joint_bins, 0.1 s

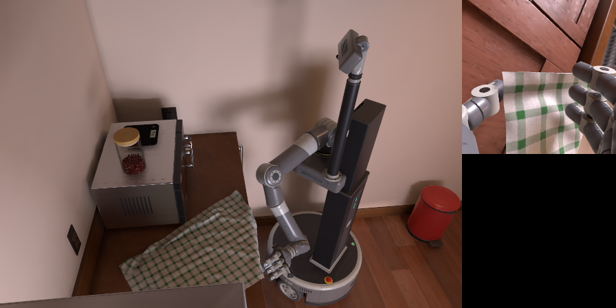R joints -74 96 31 98 35 -139 -17, -26 649 789, 12 97 21, -61 -9 79, 78, tips 0 -52 176, 30 49 178, 0 49 178, -30 48 178. Torso joints 754. Camera -479 1373 2166, 50 -58 -64, -77 -64 -1

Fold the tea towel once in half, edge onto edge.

128 129 128 128 128 127 128 107 128 131 128 128 130 128 128 130 128 128 130 128 128
